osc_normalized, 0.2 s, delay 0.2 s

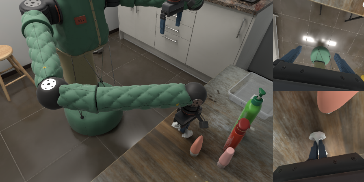R 940 -66 773, 0 0 -100, -11 -99 0, 5. L 610 196 1033, 0 0 -100, 0 -100 0, 110. Camera 1149 -548 1461, -52 50 -69, 69 72 0

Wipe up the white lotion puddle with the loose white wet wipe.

[-0.001, -0.006, 0.000, 0.000, 0.000, 0.000, 0.94, 0.000, 0.000, 0.000, 0.000, 0.000, 0.000, -1.00]
